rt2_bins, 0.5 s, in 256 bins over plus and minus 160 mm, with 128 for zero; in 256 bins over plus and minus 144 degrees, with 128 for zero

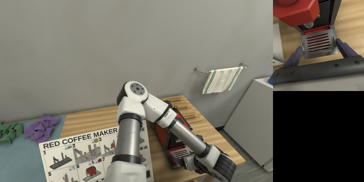R 497 -323 78, 57 1 -82, 2 -100 0, 97. Base. Camera 256 -21 680, 80 -19 -57, -23 -97 0

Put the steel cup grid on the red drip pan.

0 143 128 126 128 128 128 52 128 128 128
